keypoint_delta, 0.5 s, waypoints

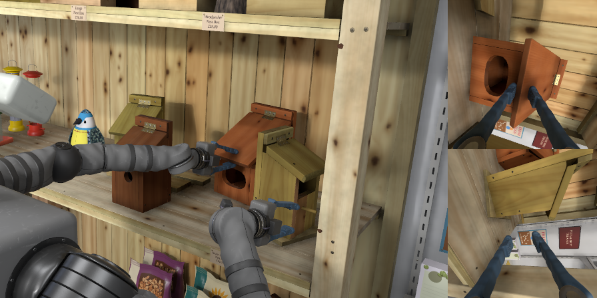R 190 488 1121, 61 22 76, 14 -97 17, 45. L 49 458 1522, 63 18 75, 11 -98 15, 27. Camera 1599, 1 27 96, 100 -5 0

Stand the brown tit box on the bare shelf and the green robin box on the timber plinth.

R500500500500500500500500500 L489499483494541495498490501
